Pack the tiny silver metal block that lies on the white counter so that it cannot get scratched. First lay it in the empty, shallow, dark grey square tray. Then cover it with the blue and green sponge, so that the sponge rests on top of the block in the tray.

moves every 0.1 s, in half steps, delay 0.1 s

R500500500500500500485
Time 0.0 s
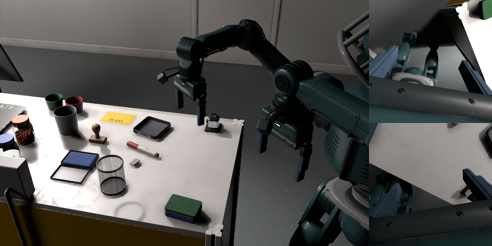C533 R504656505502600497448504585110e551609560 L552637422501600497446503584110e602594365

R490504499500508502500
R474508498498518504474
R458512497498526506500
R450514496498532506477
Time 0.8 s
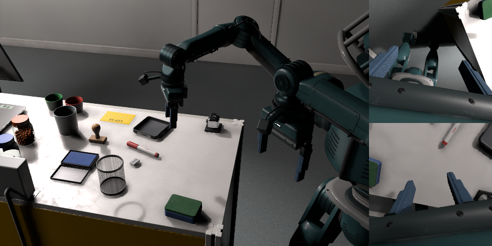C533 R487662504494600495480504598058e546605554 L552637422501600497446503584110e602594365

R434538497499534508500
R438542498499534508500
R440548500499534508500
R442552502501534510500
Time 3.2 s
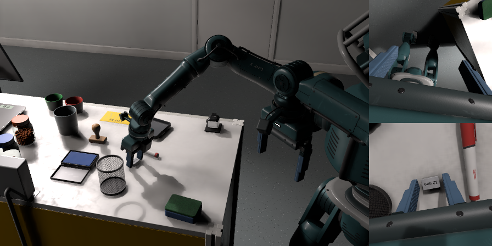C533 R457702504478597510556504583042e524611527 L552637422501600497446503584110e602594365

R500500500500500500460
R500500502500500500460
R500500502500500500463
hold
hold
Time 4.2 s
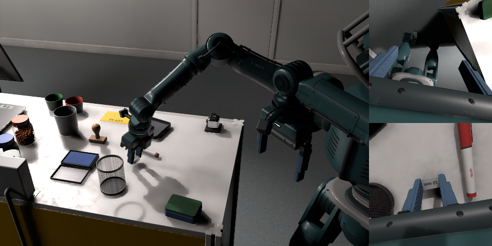C533 R457698504478597510556504583029e526609528 L552637422501600497446503584110e602594365

R515450569500490500500
R520468588500490500500
R521484596500490498500
R519494600500490498500
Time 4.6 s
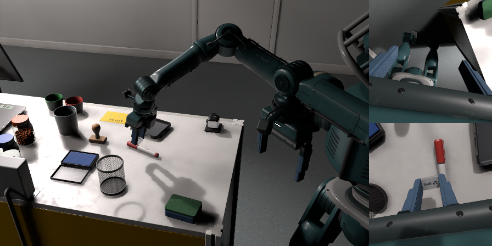C533 R460687518477597508550505587029e534607541 L552637422501600497446503584110e602595365

R517500597502490500500
R519502598502490500500
R519504594502488500500
R520508586500488500500
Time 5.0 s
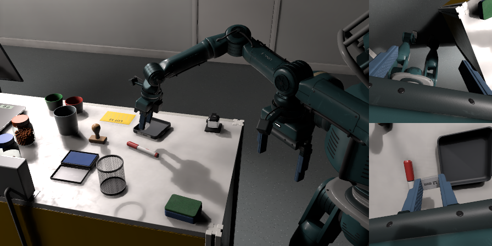C533 R464687540476597506543505590029e544613556 L552637422501600497446503584110e602595365

R515518569502490500500
R510526551502492498500
R506530531502492498500
R501528514
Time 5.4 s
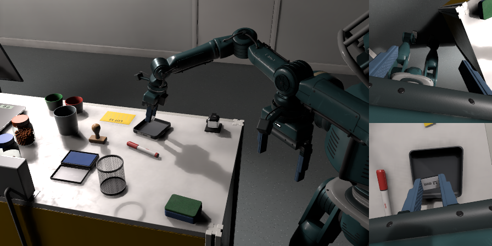C533 R467691555476597505535504594029e550618563 L552637422501600497446503584110e602595365

R500518504
hold
hold
hold
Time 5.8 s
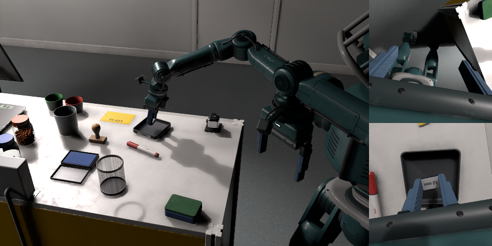C533 R467695557476597504533504594029e549620563 L552637422501600497446503584110e602594365

R500510500
R500520502
R502524502
R502522500
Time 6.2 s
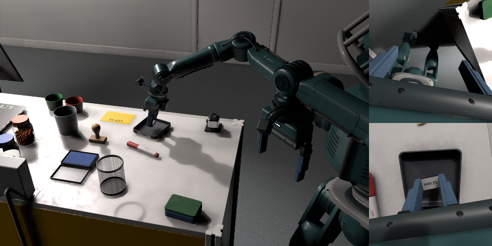C533 R467698557476597504533504594029e549621563 L552637422501600497446503584110e602594365

R502516498
R500510500
hold
R500502500
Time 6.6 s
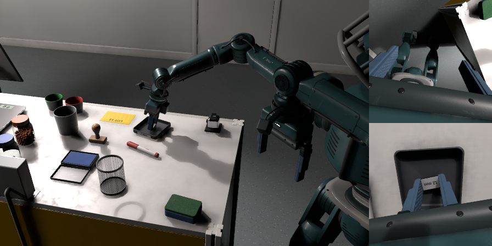C533 R467701557476597504533504594029e549622563 L552637422501600497446503584110e602594365

hold
R500500500
R500500500500498500515
R500500500500498500509
hold
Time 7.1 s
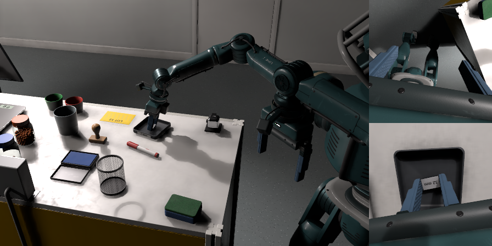C533 R467701557476597504532504595036e549623563 L552637422501600497446503584110e602594365

hold
R500496500500500500508
R498478500
R498458496
R504440476
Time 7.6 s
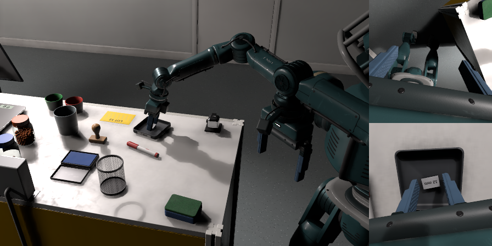C533 R467699557476597504532504595046e549622563 L552637422501600497446503584110e602594365

R511434455498502498515
R519446429498502496500
R523466409498500494521
R527482402498500494500e489474481
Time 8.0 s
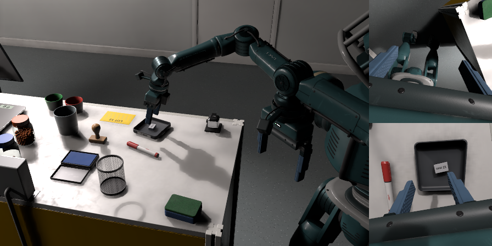C533 R470686548477597504533504594061e550614562 L552637422501600497446503584110e602594365

R531490400496502494521e487474479
R532498396496502494500
R529504398496500494511
R529504398496500494500
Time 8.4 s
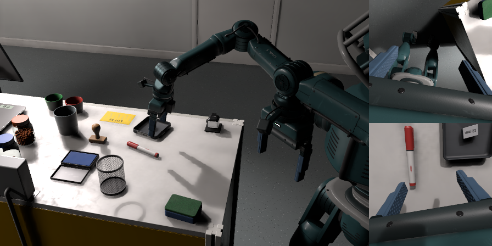C533 R476683525482598503534504594091e547609557 L552637422501600497446503584110e602595365

R529500398496502494500
R527500400496502494500
R527502402496500494500
R527504402496500494500
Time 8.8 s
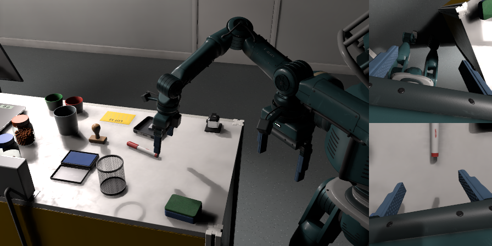C533 R483684503487599502535503593096e541603547 L552637422501600497446503584110e602595365

R529502402496500494500
R527502398494502494500
R525502398494502494500
R522500395496500494500e469498434
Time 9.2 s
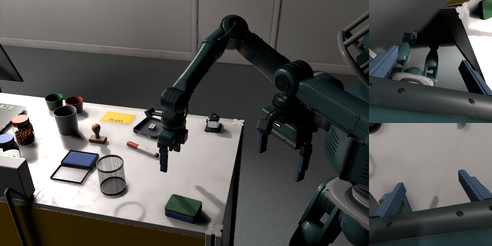C533 R490684481491600500536503593096e534598533 L552637422501600497446503584110e602595365

R521498397496500494500e466512439
R521502403496502494500e470518444
R518508411496502496500e472522446
R517524431496500496500e475528458
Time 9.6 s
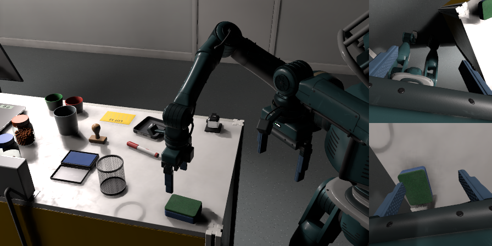C533 R494684461496600498537503593096e527599519 L552637422501600497446503584110e602594365

R515538455e480524466
R510540477
R505532492498500500500
R502518502
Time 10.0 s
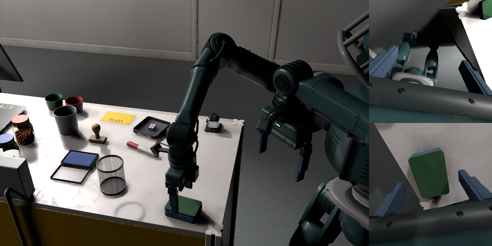C533 R499691447498600497537504593096e523604510 L552637422501600497446503584110e602594365

hold
hold
hold
R502514498
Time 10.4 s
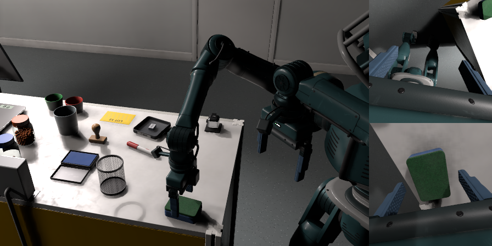C533 R499694448499600496537504593096e523605510 L552637422501600497446503584110e602594365

R504526498
R504530498
R502526498500500500481
R500518498
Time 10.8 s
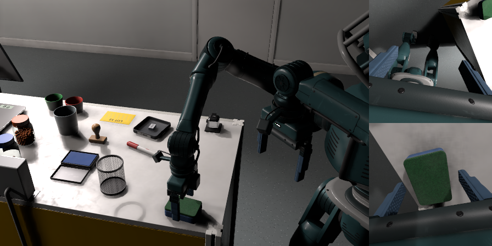C533 R499698447499600496537504593096e522606509 L552637422501600497446503584110e602594365

R498514500
hold
hold
R500500500500500500472
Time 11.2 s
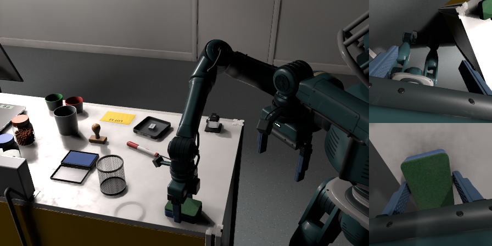C533 R499701447499600496537504593077e521608508 L552637422501600497446503584110e602594365

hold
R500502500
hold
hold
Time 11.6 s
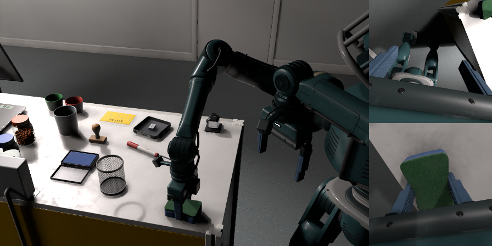C533 R499701447499600496537504593052e521608508 L552637422501600497446503584110e602594365

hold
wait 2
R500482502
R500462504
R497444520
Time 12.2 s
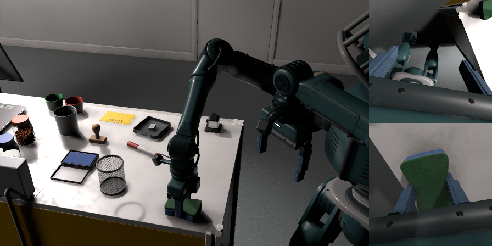C533 R499699447499600496537504593050e521607508 L552637422501600497446503584110e602594365

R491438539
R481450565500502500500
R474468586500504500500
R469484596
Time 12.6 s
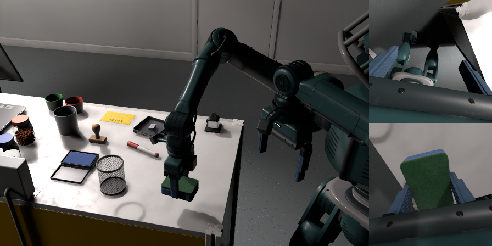C533 R496687458498600496538504592063e525603518 L552637421501600497446503584110e602594365

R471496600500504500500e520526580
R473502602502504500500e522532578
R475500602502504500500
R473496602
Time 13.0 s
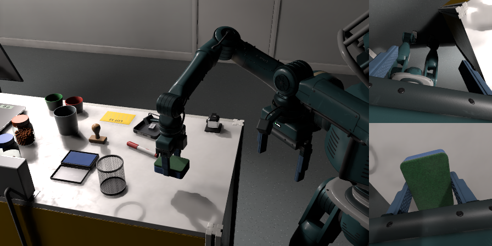C533 R490686480498600496541504591065e530608536 L552637422501600497446503584110e602594365

R471494600500504500500
R471498600
R471502600502504500500
R469500602
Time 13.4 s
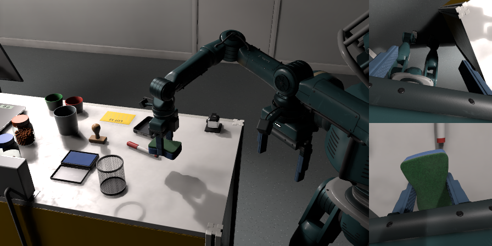C533 R484686502498600495543505590051e537615550 L552637422501600497446503584110e602594365

R466498604502504500500
R467498602
R469500600502504500500e511530517
R473500600502504500500
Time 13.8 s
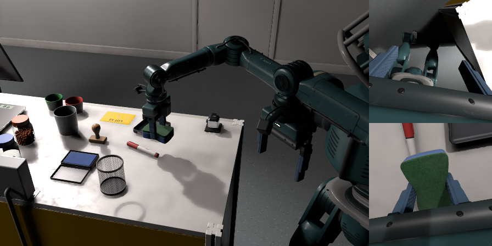C533 R476685525498600496545505589050e541622557 L552637422501600497446503584110e602594365

R477500603502504500500
R475498600502504500500
R475502594502504500500
R478514577
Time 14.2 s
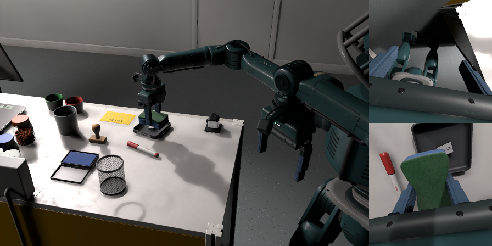C533 R471686546499600496548504588050e543627560 L552637422501600497446503584110e602595365

R486528557502502500500
R492532531
R497526512500502502500
R498516502
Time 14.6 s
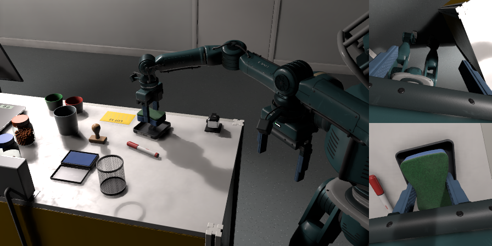C533 R468691557499600496549504587050e541626558 L552637422501600497446503584110e602595365

R500506500
hold
hold
R500508498
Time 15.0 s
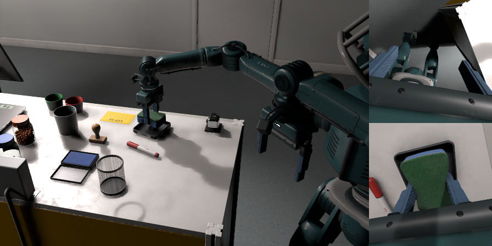C533 R468693557498600496549504587050e541627558 L552637422501600497446503584110e602595365

R500516496
R500518496
R500514498
R500510500
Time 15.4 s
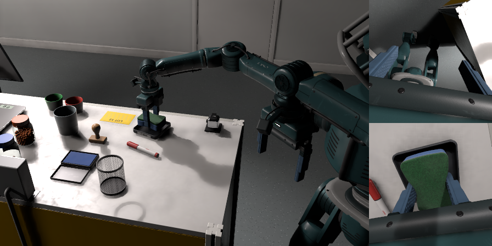C533 R468696556498600496549504587050e541628558 L552637422501600497446503584110e602595365

R500506498
hold
R500502500
hold
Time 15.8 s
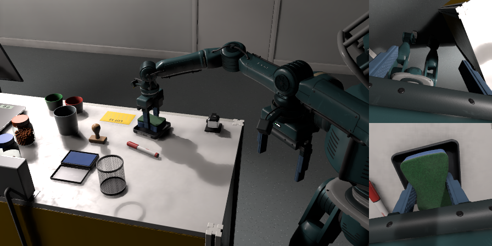C533 R468697556498600496549504587050e540628558 L552637422501600497446503584110e602595365

hold
R500498500500500500520
hold
R500500500
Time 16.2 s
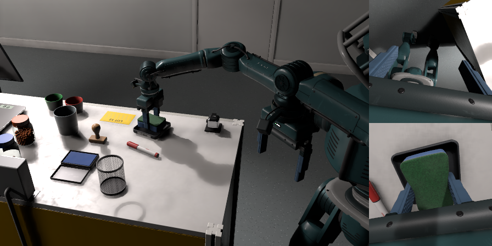C533 R468697556498600496549504587061e540628558 L552637422501600497446503584110e602595365

hold
R500498500500500500514
R502482500
R506464500
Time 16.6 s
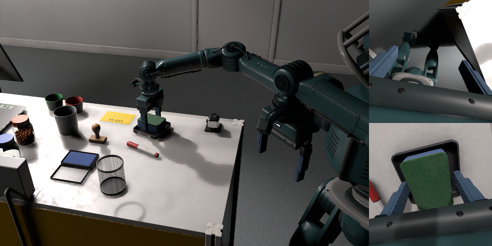C533 R468696556498600496549504587084e540628558 L552637422501600497446503584110e602595365

R514442505
R524424508e524520524
R538416507e528548528
R550418506e524566522 Le500498500
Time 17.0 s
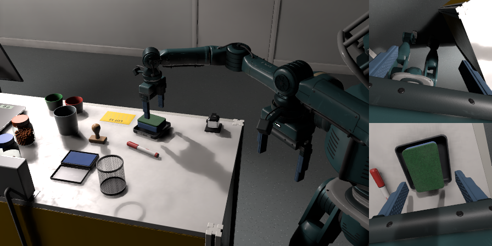C533 R472682557498600496549505587084e544630561 L552637422501600497446503584110e602595365

R550436506e515564511
R546458507e512544507
R534472504e513516509
R526484504e515496511
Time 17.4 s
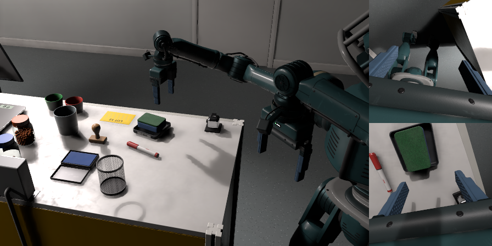C533 R482669558497600496549505587084e549643565 L552637422501600497446503584110e602594365

R520488501e513490511
R512490501e510490507
hold
hold
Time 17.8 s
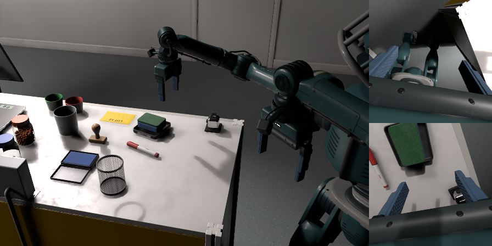C533 R486667559498600496549504587084e552642567 L552637422501600497446503584110e602594365

hold
hold
hold
hold
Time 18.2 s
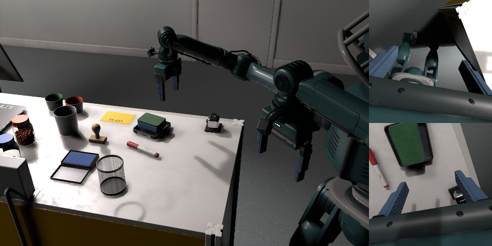C533 R485667559498600496549504587084e552642567 L552637422501600497446503584110e602594365

hold
hold
hold
hold
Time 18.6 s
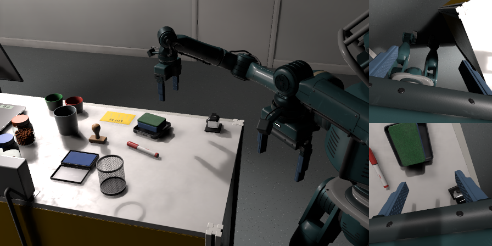C533 R485667559498600496549504587084e552642567 L552637422501600497446503584110e602594365

done
